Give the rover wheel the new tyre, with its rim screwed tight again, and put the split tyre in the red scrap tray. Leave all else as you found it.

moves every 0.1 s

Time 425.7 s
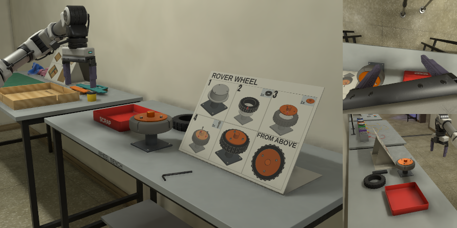C514 R424555557499600500416499554110e370521624

hold
B502497497
B507491489
B515482478
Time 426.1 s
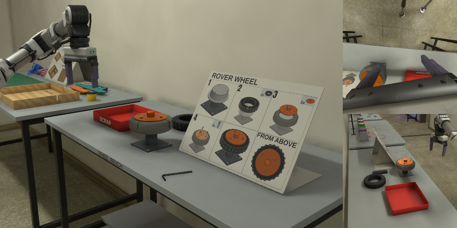C514 R427554554499600500417499555110e373521623

B522473468
B527466461
B529462456
B530461454
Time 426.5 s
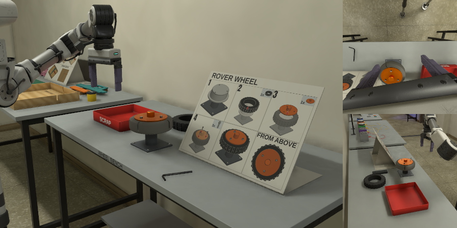C514 R451555541499600500424499565110e403521616

B528462456
B525467461
B521473468
B515482477
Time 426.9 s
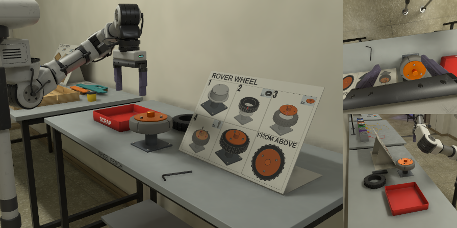C514 R472555525499600500431499573110e434521604

B507491489
hold
hold
hold
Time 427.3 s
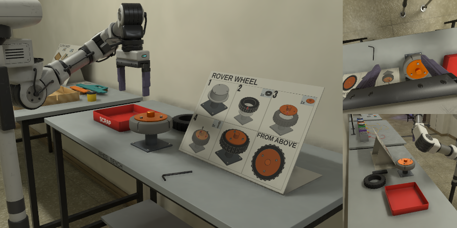C514 R473554523499600500432499573110e438521602

hold
hold
hold
R510507514500514500460
R521514529500527499460e491515515
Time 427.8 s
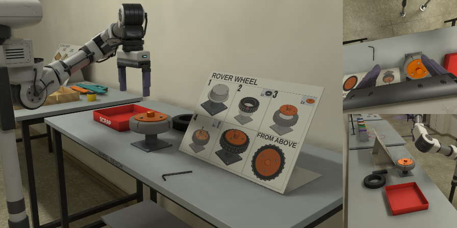C514 R474555524499600500433499575110e439523603

R525517536500533499460e484508517
R524516536500534499460e484506515
R524517535500534500460e488508512
R525518534501533500460e490508510
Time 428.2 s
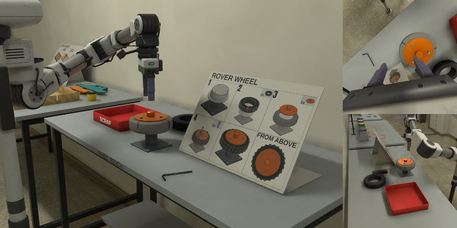C514 R485563540500600500481500598065e433527610

R521517530501530500460e492507508
R517516525501525499469e492502506
R513513519500520499500e493501505
R510509514500515500500
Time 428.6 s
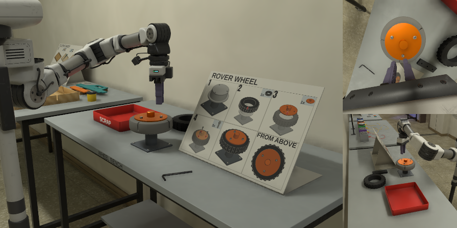C514 R493569551500600500518500598019e430529612

R505506507500508500500
R502502502
hold
hold
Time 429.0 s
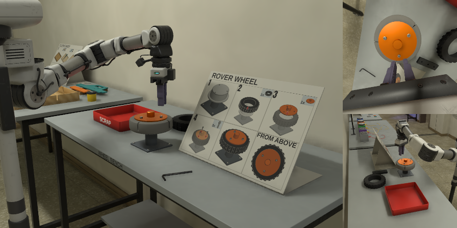C514 R494571553500600500525500597019e430531613

R498511499500504500500
R496521499500508500500
R497523500500509500500
R499518500501507500500
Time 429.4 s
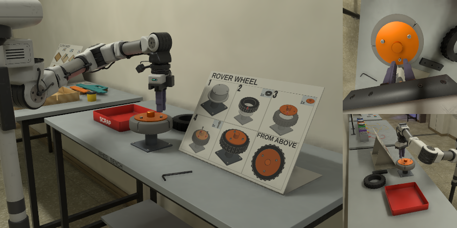C514 R493577553500600500534500594019e429534614

R500513500
R500509500
R500505500
hold
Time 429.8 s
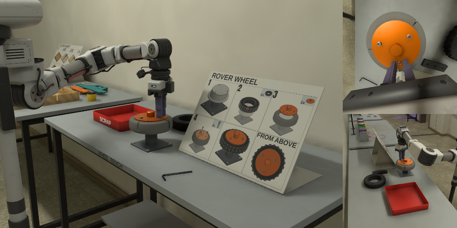C514 R493582553500600501537500593019e430536615

hold
hold
R500500500499500500481
hold
R500501500500500500500
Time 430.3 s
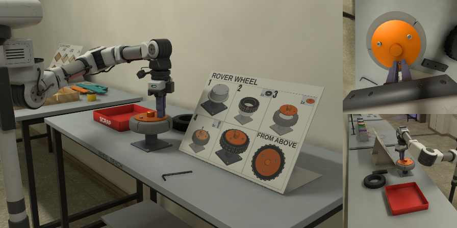C514 R493582553500600500537500593008e429537615

hold
hold
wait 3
R500501500500487500500
R500501500500463500500
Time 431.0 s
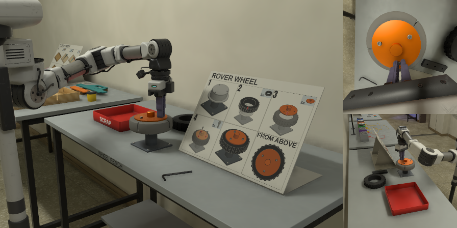C514 R493582553500600500531500595007e429536615

R500501500500445500500
R500501500499438500500
R500501500499438500500
R500501500499438500500
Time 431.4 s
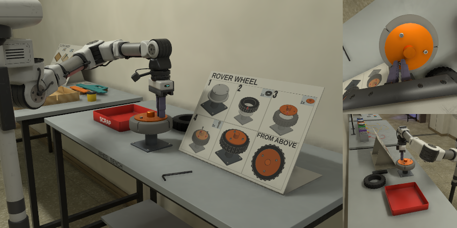C514 R493582553500600500449500586007e427530614

R500501500500438500500
R500501500500438500500e498492498
R500501500499438500500e499496499
R500501500499438500500e501505502
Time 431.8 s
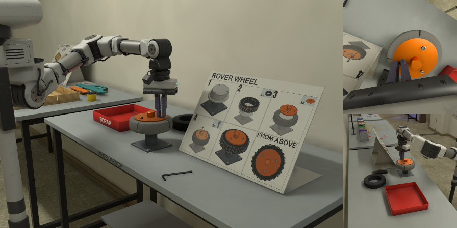C514 R493582553500600500401500514007e426525613

R500501500499438500500
R500501500499438500500e500503501
R499501500500438500500e500502500
R499501500500438500500e500501500
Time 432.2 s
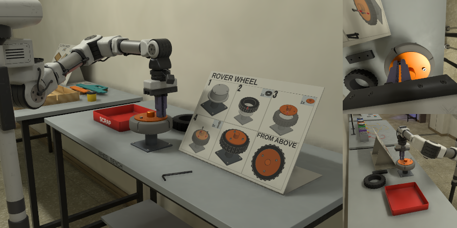C514 R493582553500600500427500431007e426526613

R499501500499438500500e500501500
R499501500499438500500e499496499
R499501500499438500500e501502500
R499501500500438501500e501500500
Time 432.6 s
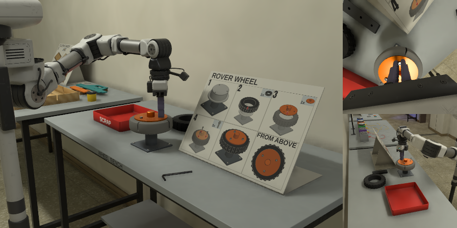C514 R493581553500600500498500400007e426525613

R499501500499438501500e502505501
R499501500499438500500e499499500
R499501500499438500500e501503500
R499501500500438501500e501501500
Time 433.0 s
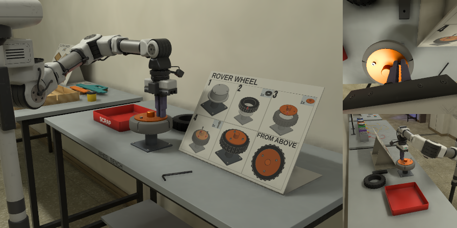C514 R493581553501600500584500445008e426525613

R499501500499438501500e500496498
R499501500499438500500e500499499
R500501500500452500500
R500501500500476501500
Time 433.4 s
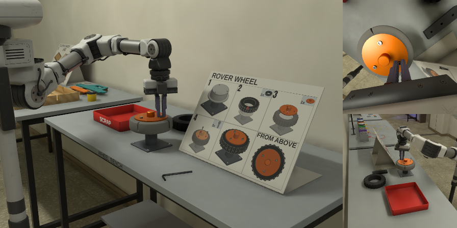C514 R493581553501600500598500519008e426524613

hold
R500501500500499500500
hold
hold
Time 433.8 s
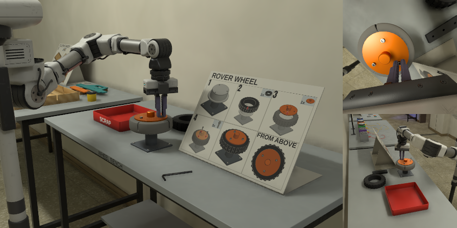C514 R493581553500600500595500531008e426524612

R500501500500501500514
R500501500500501500508
hold
hold
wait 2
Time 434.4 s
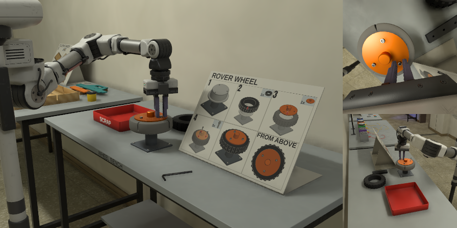C514 R493582553500600500595500531016e426524612

R500500499500514500500e503508502
R500500500500537500500
R500500500500555500500
R500500500501561500500
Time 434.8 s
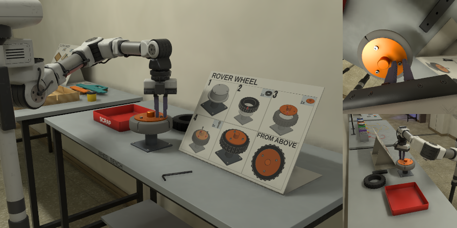C514 R493582553500600500599500485016e427529614

R500500500501562500500e506519503
R500500500501562500500
R500500500500562500500
R500500500500562500500
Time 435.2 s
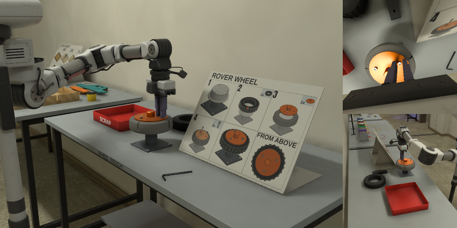C514 R493582552500600500550500413016e429536615

R500500500500562500500e500502500
R500500500501562500500
R500500500501562499500e501503500
R500500500500562500500e499497500
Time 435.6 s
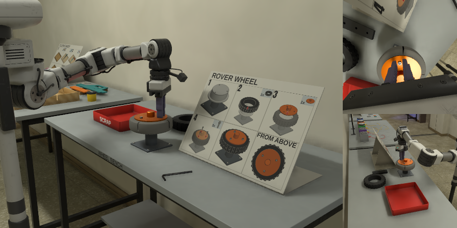C514 R493582552500600500463500407016e430538615

R500500501500562500500
R500500500500562500500
R500501499500562500500e499497500
R500500500501562500500
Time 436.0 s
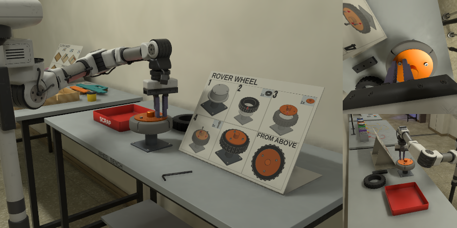C514 R493582552500600499404500471016e430538615

R500499501501562500500e501502500
R500500500500562500500e499498500
R500501500501562500500
R500500500501562500500e500500500
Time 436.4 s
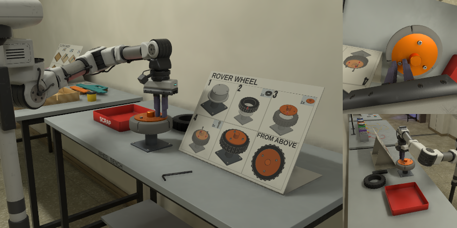C514 R493582553500600500412500547016e430537615

R500500500500562500500e499498500
R500500500500562500500
R500500500501562500500e502505500
R500500500501562500500e500496499
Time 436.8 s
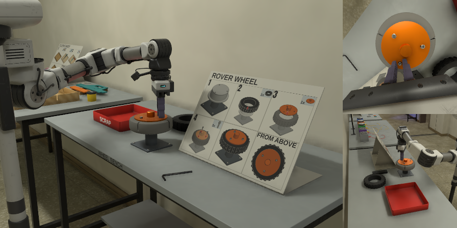C514 R493582552500600500482500598016e430539615

R500500500501549500500
R500500500500525500500
hold
hold
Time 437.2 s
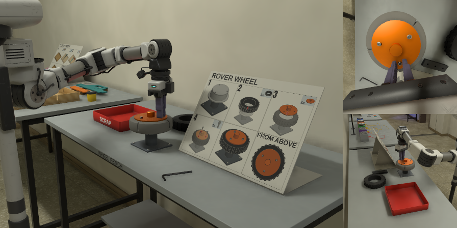C514 R493582553500600500537500593016e430538615

hold
R500500500500500500484
R500500500
hold
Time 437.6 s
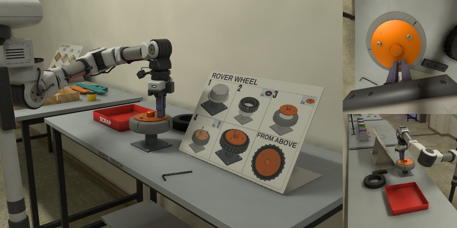C514 R493582553500600500537500593009e430538615

hold
hold
hold
R500499500500486500500
R500499500500463500500
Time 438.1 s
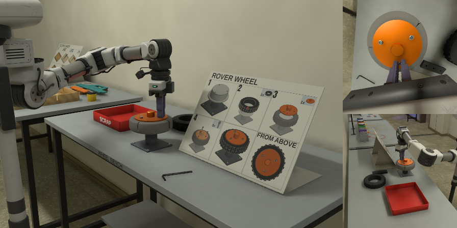C514 R493582553500600500523500597008e430537615

R500499500500445500500
R500499500500439500500
R500499500499438500500e493478497
R500499500499438500500
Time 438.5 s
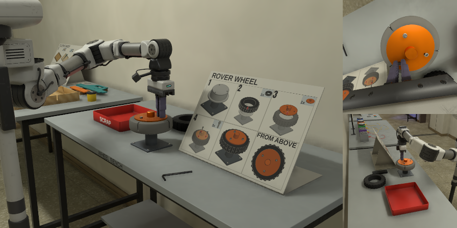C514 R493582553500600500440500580008e428530614

R500499500500438500500
R500499500500438500500e498492498
R500499500500438500500e499498500
R499499500499438500500e501504501
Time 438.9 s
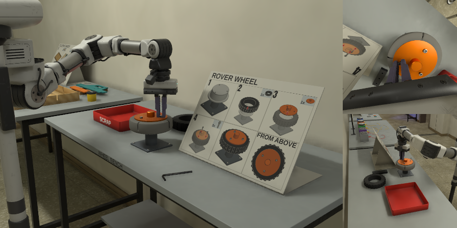C514 R493582553500600500401500514008e426525613

R499499500499438500500e499501501
R499499500500438500500e499499500
R499499500500438500500e500500500
R499499500500438500500
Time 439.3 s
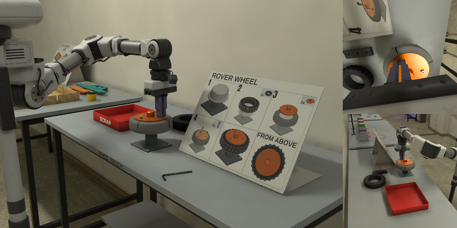C514 R493582553500600500436500423008e426526613

R499499500499438500500e500501500
R499499500499438500500
R499499500499438500500e501504501
R499499500500438501500e501500500
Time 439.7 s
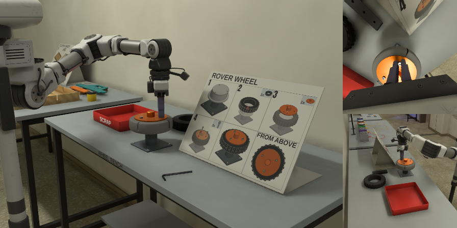C514 R493582553500600500520500402008e426525613

R499499500499438501500e502505501
R499499500499438500500e500501500
R499499500500438500500e500500500
R499499500500438500500e501501500
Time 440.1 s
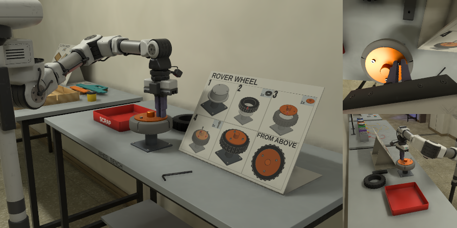C514 R493582553500600500589500455008e426525613

R499499500499438500500
R499499499499438500500e499496499
R499499500500452501500e501501500
R499499500500476501500
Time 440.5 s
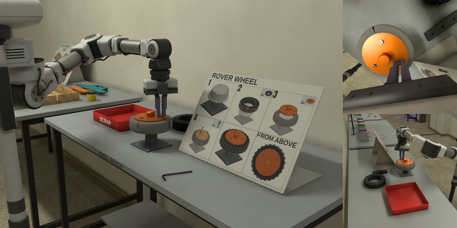C514 R493582553500600500596500528008e426525613

hold
R499500499500499500500
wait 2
R500500500500500500500
hold
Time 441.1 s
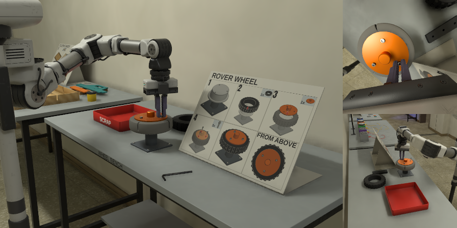C514 R493582553500600500595500531008e426525613

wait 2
R500500500500501500515
R500500500500500500508
R500500500500500500500
hold
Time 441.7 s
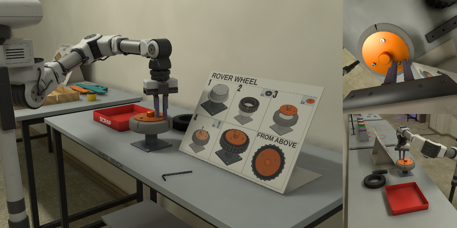C514 R493582553500600500595500531023e426525613

R500500500500510500500
R499500500500533500500
R499500500500553500500
R500500500500561500500
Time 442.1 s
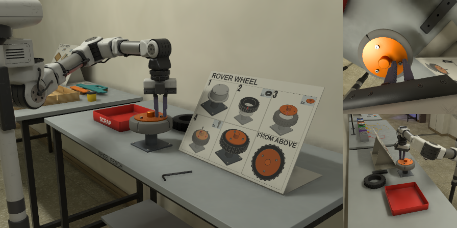C514 R493582553500600500599500489016e427528614

R500500500501562500500e507519502
R500500500501562500500
R500500500501562500500
R500500500501561500500
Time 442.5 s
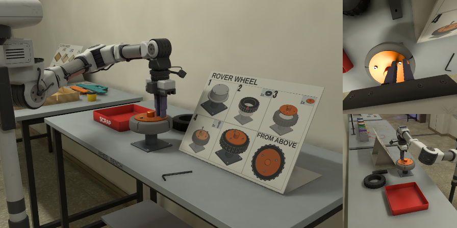C514 R493581553500600500563500422016e429536615

R500500500500562500500e501502500
R500500500500562500500
R500500500501562500500e500503501
R500500500501562500500e499498500
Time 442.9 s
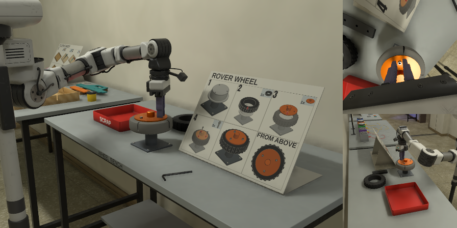C514 R493581553500600500468500405016e430538615

R500500500501562500500
R500500500500562500500e500504501
R500500500500562500500e499498500
R500500500501562500500
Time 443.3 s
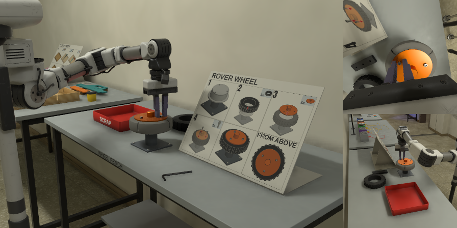C514 R493582553500600500410500456016e429537615

R500500500501562500500e501502500
R500501500500562500500e499498500
R500500500500562500500
R500499500501562500500e501500499
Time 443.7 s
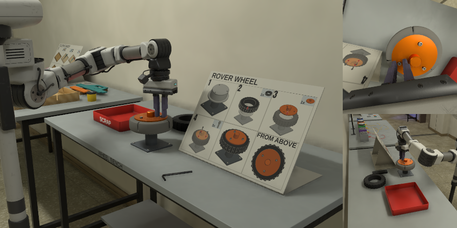C514 R493581553500600500415500553016e429538615

R500500500501562500500e500496499
R500500500501562500500
R500500500501562500500e500499500
R500501500501562500500e500497499
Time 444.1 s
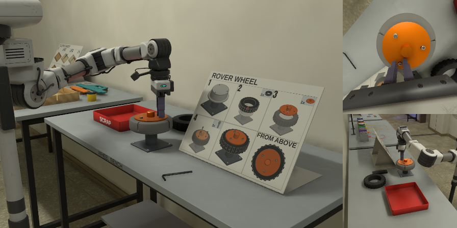C514 R493581552500600500488500599016e430538615

R500500500501553500500
R500500500500530500500
R500500500
hold
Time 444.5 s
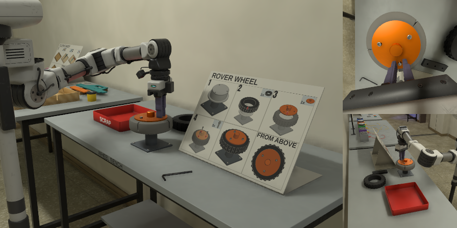C514 R493582553500600500537500593016e430538615

hold
R500500500500500500484
hold
hold
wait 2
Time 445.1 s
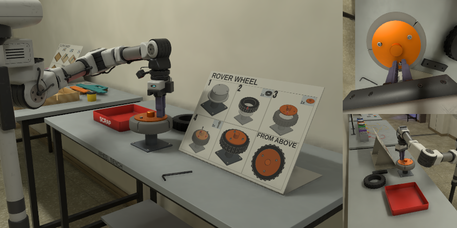C514 R493581553500600500536500593009e430538615

hold
R500500500500491500500
R500500500500468500500
R500500500499448500500
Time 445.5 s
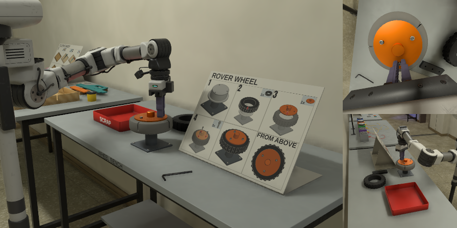C514 R493581553500600500518500598008e429537615

R500500500499439500500
R500500500499438500500e495479496
R500500500499438501500
R500500500499438500500
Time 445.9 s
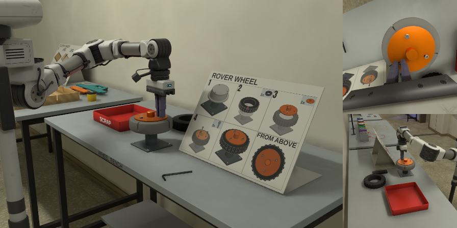C514 R493581552500600500435500576008e427529614

R500500500500438500500
R500500501500438500500e499495499
R500500501500438500500e501501500
R499500501499438500500e501505501
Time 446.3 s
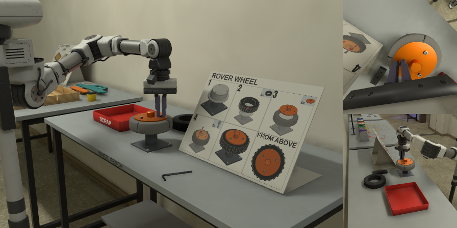C514 R493581552500600500400500496008e426525613

R499500501499438500500
R499500501499438501500e500502501
R499500501500438501500e501501500
R498500501500438501500e502503500
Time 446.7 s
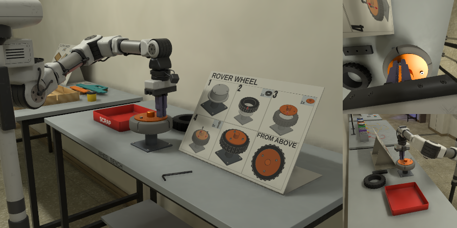C514 R493581552500600500441500419008e426525613

R498500500500438500500e500500500
R498500500500438501500e499498500
R498500500499438501500e500500500
R498500500499438501500e500501500
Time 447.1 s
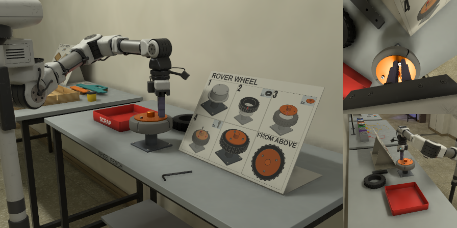C514 R493581553500600500527500404008e426525613

R498500500499438501500e501504501
R498500499499438501500e500498499
R498500499500438501500e502502500
R498500499500438500500
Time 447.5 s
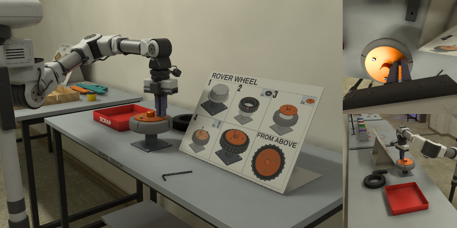C514 R493581553500600500592500461008e426525613

R499500499499439500500e497490497
R499500499499448500500
R499500499499470501500
hold
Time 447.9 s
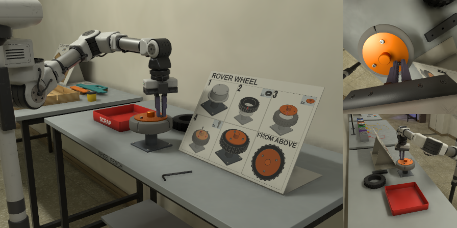C514 R493581553500600500596500530008e425521612

hold
R499500499500501500514
R499500499500501500508
hold
